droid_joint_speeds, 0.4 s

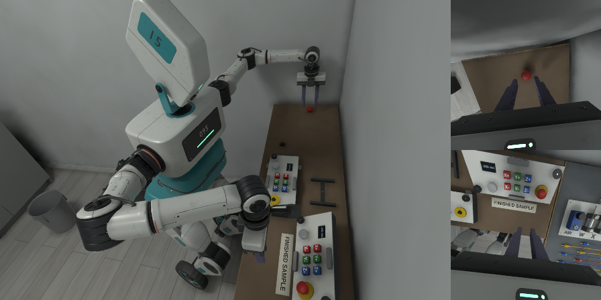R joints 128 42 -121 97 -63 84 28, 468 -230 169, 0 0 -100, 32 -95 0, 23. L joints 89 101 -88 86 -89 91 -87, 298 645 57, 0 -1 -100, 95 31 0, 45. Torso joints 246. Base. Camera 664 -516 868, -48 57 -67, 84 53 -16

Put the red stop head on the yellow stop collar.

[0.00, 0.00, 0.00, 0.00, 0.00, 0.00, 0.00, 0.82, -0.04, -0.01, -0.05, -0.08, 0.02, -0.09, -0.06, 0.65, 0.000, 0.000, 0.000, 0.000]
